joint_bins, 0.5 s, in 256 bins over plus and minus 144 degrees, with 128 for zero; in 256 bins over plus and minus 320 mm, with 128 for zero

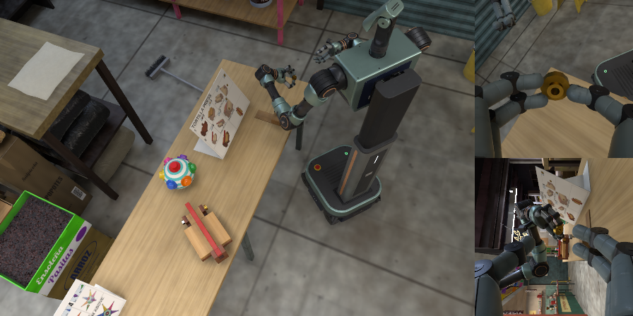R joints 17 2 65 92 -91 78, 499 -23 173, 0 100 0, 5 0 -100, 42, tips 0 -30 145, 12 29 147, -12 29 147. L joints 7 21 96 75 -100 -15, 440 164 155, -6 -80 -60, -89 32 -33, 20, tips 0 22 129, 12 -18 130, -12 -13 131. Torso joints 800. Base. Camera -743 879 1845, 45 -11 -88, -42 -90 -11

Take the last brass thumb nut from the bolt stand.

128 128 128 128 128 128 85 128 128 128 128 128 128 128 128 128 134 114 107 139 134 119 11 128 128 128 128 128 128 128 128 128 128 128 128 128
